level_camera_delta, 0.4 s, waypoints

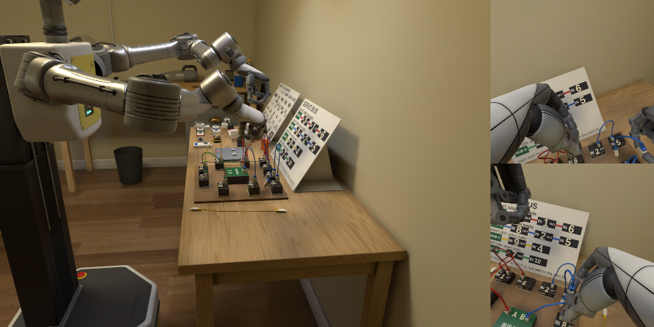R 24 321 1100, -3 92 40, 100 2 3, 0, tips 18 40 122, 19 63 123, 7 48 68, -11 46 60. L 50 226 1216, 5 95 -31, -99 0 -17, 0, tips 18 -43 122, 20 -56 124, 7 -47 74, -11 -44 65. Base. Camera 1285, 0 35 94, 100 -1 0

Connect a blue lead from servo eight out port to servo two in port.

R500455501500500500500t503526487i505475484m500500500r500500500 L498500511t499504500i499493500m500502504r500501505 B500500500
